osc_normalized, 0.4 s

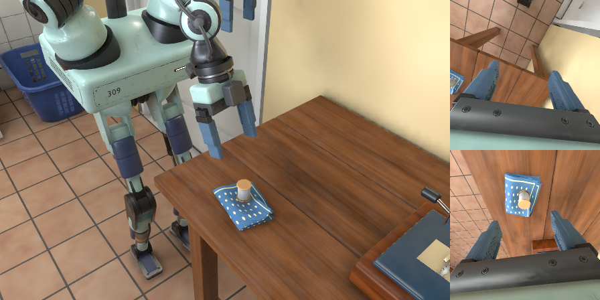R 467 -52 137, 34 4 -94, -11 99 0, 80. L 216 166 236, -1 0 -100, -26 97 0, 80. Camera 906 -421 591, -60 48 -64, 62 78 0

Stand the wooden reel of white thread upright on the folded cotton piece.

done
